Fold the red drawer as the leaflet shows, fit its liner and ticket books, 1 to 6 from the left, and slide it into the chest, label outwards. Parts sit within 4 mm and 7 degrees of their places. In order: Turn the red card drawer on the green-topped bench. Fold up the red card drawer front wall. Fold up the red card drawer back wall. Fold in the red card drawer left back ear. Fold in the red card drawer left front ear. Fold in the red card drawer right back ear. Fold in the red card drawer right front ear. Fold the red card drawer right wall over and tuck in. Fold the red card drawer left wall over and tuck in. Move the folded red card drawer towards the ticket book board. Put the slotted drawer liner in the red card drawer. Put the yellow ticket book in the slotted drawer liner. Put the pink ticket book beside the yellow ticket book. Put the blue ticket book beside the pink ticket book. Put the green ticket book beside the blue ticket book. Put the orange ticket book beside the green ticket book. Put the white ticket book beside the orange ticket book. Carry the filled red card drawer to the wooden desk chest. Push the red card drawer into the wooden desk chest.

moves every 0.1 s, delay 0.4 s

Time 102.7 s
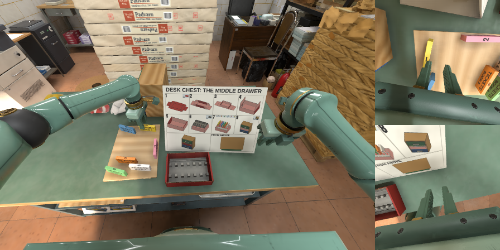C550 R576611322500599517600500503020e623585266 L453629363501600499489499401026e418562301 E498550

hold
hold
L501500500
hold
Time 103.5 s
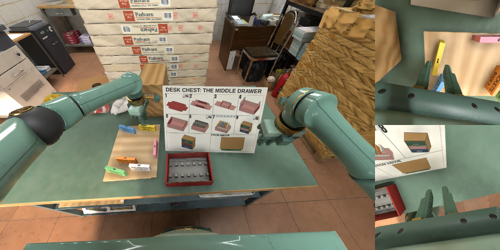C550 R576611322499599517600500503020e623585266 L453630366500600500488500401026e420562302 E498550

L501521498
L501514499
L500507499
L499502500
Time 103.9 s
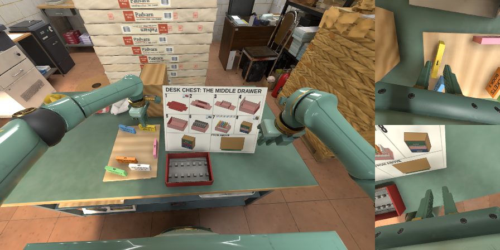C550 R576611322499599517600500503020e623585266 L453635365500600500488500401026e421565302 E498550

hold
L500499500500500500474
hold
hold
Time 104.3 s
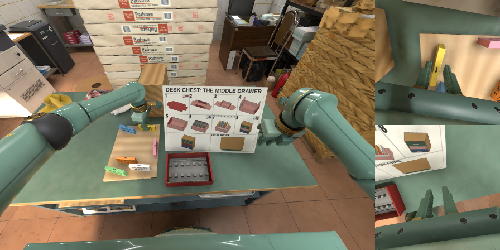C550 R576610322499599517600500503020e623585266 L453639365500600500488500401026e423567301 E498550

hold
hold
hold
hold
